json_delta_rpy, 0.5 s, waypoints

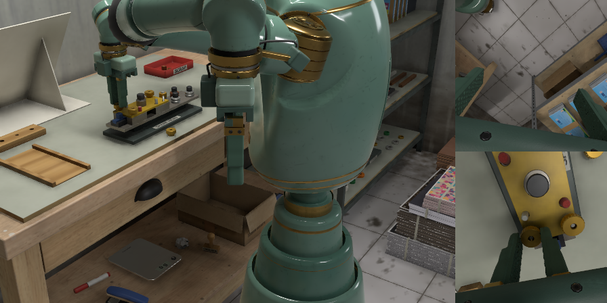R 483 -89 104, 0 0 -100, -76 65 0, 24. L 184 578 276, 0 0 -100, 0 100 0, 110. Base. Camera 181 1317 638, 2 -90 -43, -100 -1 -1

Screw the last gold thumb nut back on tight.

{"right": {"position": {"x": -0.2, "y": 0.0, "z": 0.8}, "rotation": {"roll": 0.2, "pitch": -0.1, "yaw": 0.5}, "grip": 0.31}, "left": {"position": {"x": 0.3, "y": -0.1, "z": 0.0}}}
